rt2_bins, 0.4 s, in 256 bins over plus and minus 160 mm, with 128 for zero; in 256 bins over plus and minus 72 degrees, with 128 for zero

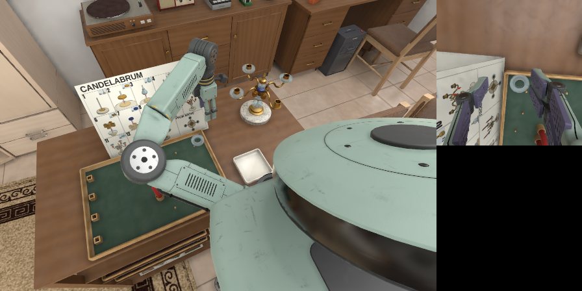R 666 52 143, 1 -1 -100, -99 -16 -1, 63. Base. Camera 112 205 763, 52 -19 -83, -33 -94 2

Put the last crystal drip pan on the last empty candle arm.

0 102 166 92 128 128 155 115 128 128 128
